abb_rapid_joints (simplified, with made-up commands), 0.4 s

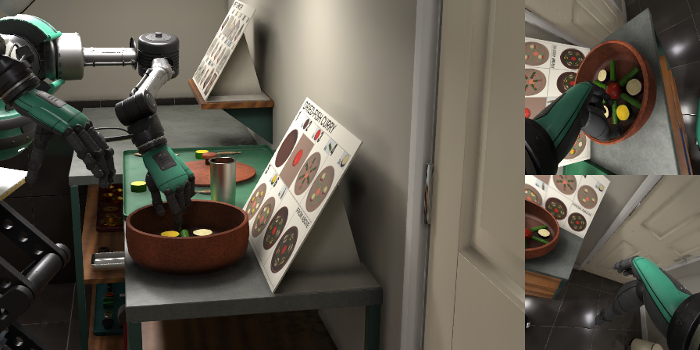R joints 73 128 -51 136 103 -55 17, 340 -400 247, 1 0 -100, 100 0 1, 96, tips 15 -12 123, 21 106 124, 4 106 125, -13 107 122, -28 104 102. L joints 98 24 -101 115 59 -71 48, 411 -35 63, 1 29 -96, -69 69 21, 29, tips 15 -17 125, 15 -78 126, 6 -44 74, -10 -40 65, -22 -39 59. Torso joints 239. Base. Camera 736 -1566 582, -9 96 -27, 100 9 0
T_ROB_R: MoveAbsJ [72.8,127.8,-51.5,136.1,103.4,-55.4,16.8], v10, fine, tool0;
T_ROB_R: g_MoveTo 96.0;
T_ROB_R: Set_thumb [15.0,-12.1,123.1];
T_ROB_R: Set_index [21.1,105.7,124.2];
T_ROB_R: Set_middle [4.0,106.3,125.3];
T_ROB_R: Set_ring [-12.5,106.7,121.6];
T_ROB_R: Set_little [-28.1,104.4,102.2];
T_ROB_L: MoveAbsJ [97.9,24.3,-100.8,115.2,59.1,-71.1,47.6], v10, fine, tool0;
T_ROB_L: g_MoveTo 29.0;
T_ROB_L: Set_thumb [14.6,-16.6,124.5];
T_ROB_L: Set_index [14.8,-77.8,125.6];
T_ROB_L: Set_middle [6.2,-43.5,74.1];
T_ROB_L: Set_ring [-9.9,-39.9,64.5];
T_ROB_L: Set_little [-21.6,-38.9,59.4];
Set_torso [238.6];
Set_base [0.0,0.0,0.0];

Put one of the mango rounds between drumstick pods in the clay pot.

T_ROB_R: MoveAbsJ [72.8,127.8,-51.4,136.1,103.3,-55.4,16.9], v10, fine, tool0;
T_ROB_R: Set_thumb [14.9,-12.0,123.1];
T_ROB_R: Set_index [21.1,105.6,124.3];
T_ROB_L: MoveAbsJ [102.1,41.5,-98.6,125.6,64.5,-67.4,39.1], v200, fine, tool0;
T_ROB_L: g_MoveTo 34.0;
T_ROB_L: Set_thumb [14.5,-13.5,124.5];
T_ROB_L: Set_index [14.8,-80.1,125.6];
T_ROB_L: Set_middle [6.2,-43.1,73.7];
T_ROB_L: Set_ring [-9.9,-40.0,66.0];
T_ROB_L: Set_little [-21.0,-39.7,58.6];
